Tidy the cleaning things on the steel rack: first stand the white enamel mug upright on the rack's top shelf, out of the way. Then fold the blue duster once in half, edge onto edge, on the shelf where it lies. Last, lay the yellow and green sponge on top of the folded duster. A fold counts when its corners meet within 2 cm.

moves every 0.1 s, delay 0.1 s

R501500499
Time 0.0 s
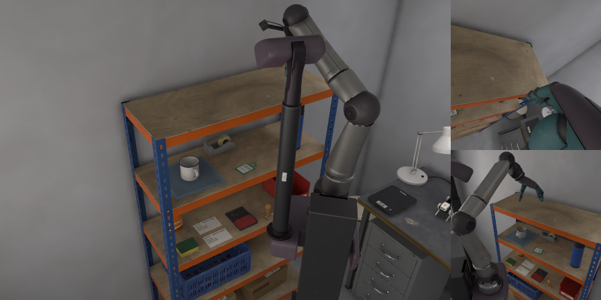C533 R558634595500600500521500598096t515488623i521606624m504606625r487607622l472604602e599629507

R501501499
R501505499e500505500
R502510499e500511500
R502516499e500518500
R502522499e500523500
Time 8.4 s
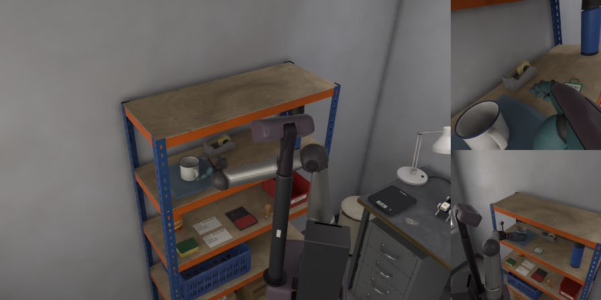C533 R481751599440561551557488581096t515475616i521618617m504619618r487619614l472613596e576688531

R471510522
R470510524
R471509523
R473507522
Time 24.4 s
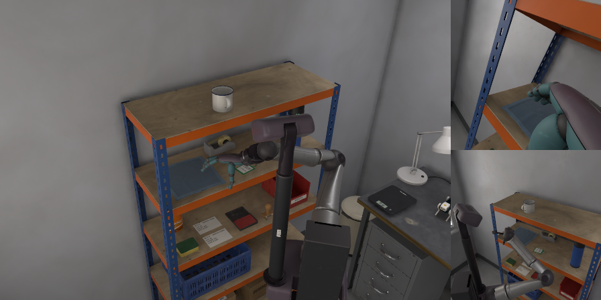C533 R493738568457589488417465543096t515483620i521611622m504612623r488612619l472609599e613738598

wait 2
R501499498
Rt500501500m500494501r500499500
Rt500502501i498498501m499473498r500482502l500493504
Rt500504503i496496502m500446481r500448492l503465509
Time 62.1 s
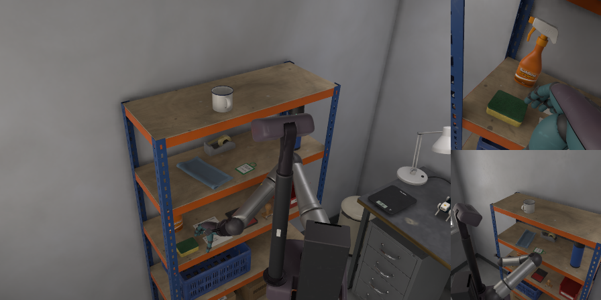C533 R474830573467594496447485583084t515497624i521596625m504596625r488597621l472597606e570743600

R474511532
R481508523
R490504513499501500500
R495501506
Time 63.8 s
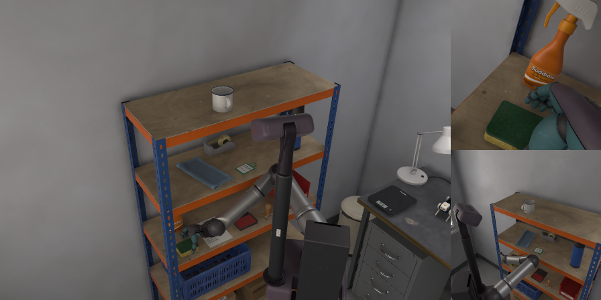C533 R457847584468594493446488583084t515497624i521596625m504596625r488597621l472597606e559757600

R501504499
hold
hold
hold
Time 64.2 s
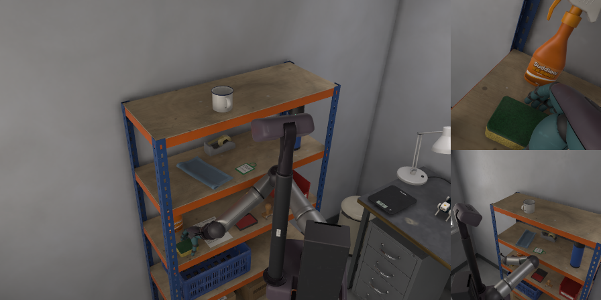C533 R457849584468594493446488583084t515497624i521596625m504596625r488597621l472597606e559759600

Rt500506500i500494500m500494500r500493500l500495502
Rt500512500i500488500m500488500r500487500l500489503
Rt500512500i500488500m500488500r500488500
Rt500511500i500488500m500488500r500488500l500487501
Rt500511500i500490500m500490500r500495500l500495500
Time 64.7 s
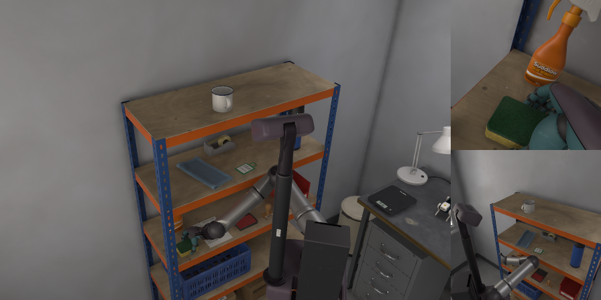C533 R457849584468594493446488584064t515507624i521586625m504586625r488586621l472587609e559759600

Ri500495500m500495500r500495500l500495500
Rt500503500i500495500m500495500r500495500l500497500
Rt500502500i500498500m500499500r500493500l500494500
Rt500505500i500496500m500498500
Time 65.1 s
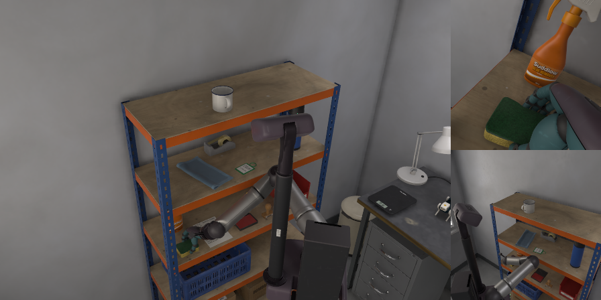C533 R457849584468594493446488584053t515511625i521580626m504580625r488580622l472580609e559759600

Rr500495500
hold
Ri500496499m500498499l500499500
Rt500507499r500497500
hold
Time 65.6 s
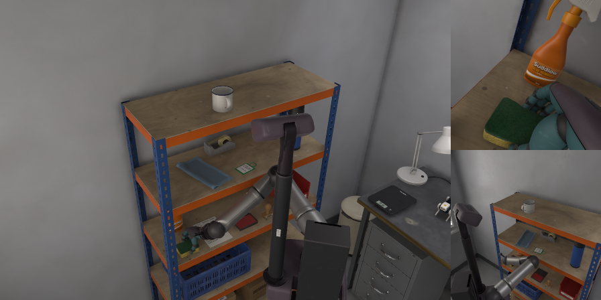C533 R457849584468594493446488584052t516511625i521578626m504578625r487575622l472575609e559759600

Rm500498500r500497500l500499500
R501494499i500497500r500496500l500498500
R501485498t499507500
R508478490501498501500m500498500
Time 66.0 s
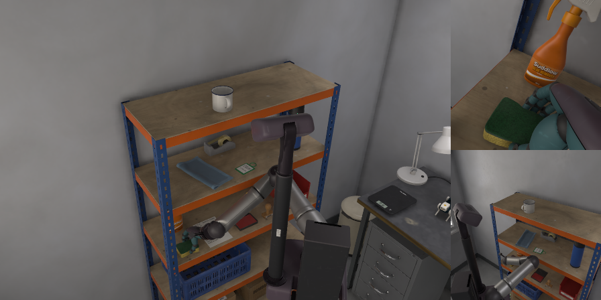C533 R457849584468594493446488584050t516512624i521576625m504577625r487574622l472574609e559759600

R520476477502495501500i500496500
R532479464503491502500m500498500r500497499l501499500
R540483454504488503500t499507499
R544485450504487503500m500497500r500496499l501498500
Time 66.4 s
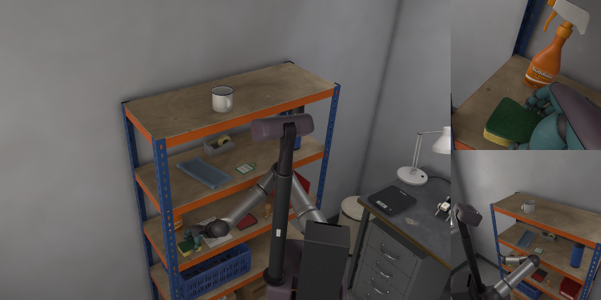C533 R462842578467594493443486581049t516512625i521575625m504576625r487573622l472573609e562754601

R546485448504487504500i500496500
R544477455504488503500t499508500
R541463466504490503500l500499500
R534450481503493503500i500496499r500497500l500499500
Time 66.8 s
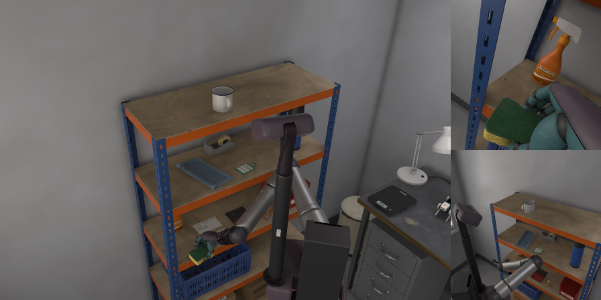C533 R477837563464593493433479571047t516513624i520574626m503575625r487572622l473572609e570750602

R528441494502496503500m501498499r500496500
R522436503502499502500l500498500
R519434508502500502500t499506499i500498500m500498500e552437470
R518433509502500502500
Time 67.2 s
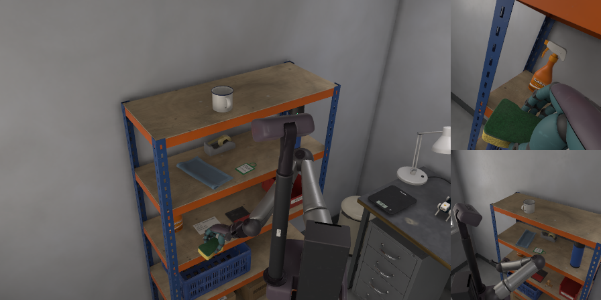C533 R487819559461592494429475566046t516513625i520573625m504574625r487571622l472571609e583735599

R519433509
R519433508502499502500
R519433508502499502500
R518434508502500502500
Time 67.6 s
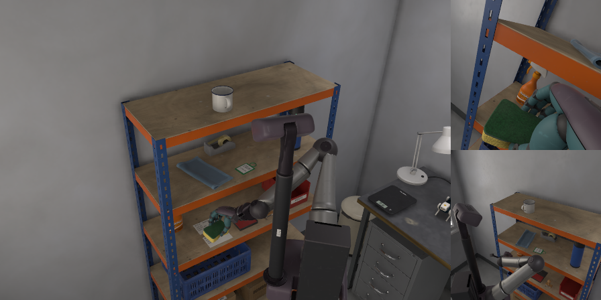C533 R493797563460591496430472566047t516512624i520574626m503574625r487571622l472570609e603715585

R518433508502500502500
R517433508502500502500e553495463
R517433509502499502500e549510480
R513436516501499502500e538518496
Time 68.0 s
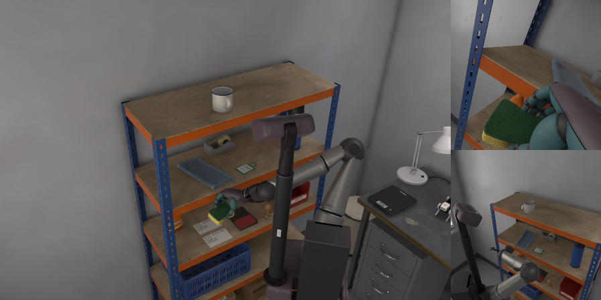C533 R498775566458591498431469565047t516512624i520574626m503574625r487571622l472570609e622706569

R506442527501499502500e524518507
R495456539e505513514
R482474549500500500500e488508520
R473489556e475506525
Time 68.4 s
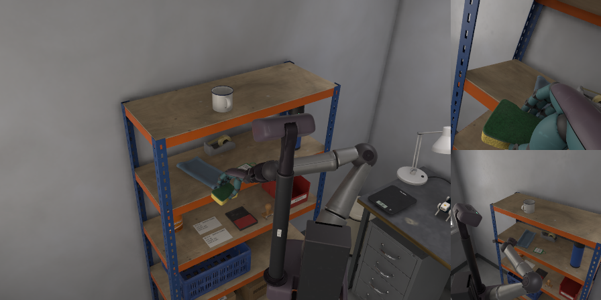C533 R500755574456590499431467564047t516512624i520574626m503574625r487570622l472570609e632712569

R468498559e468507529
R467502560499500499500e465510531
R466503560e463514533
R466503560e462519533
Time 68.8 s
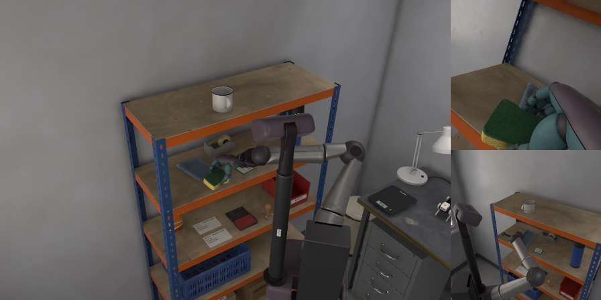C533 R490753593457590498430468564047t516512624i520574626m503574625r487571622l472570609e622714578

R466503560500501499500e461523533
R466504560e459525532
R466504560500501499500e458527530
R467505558499500499500e455529528
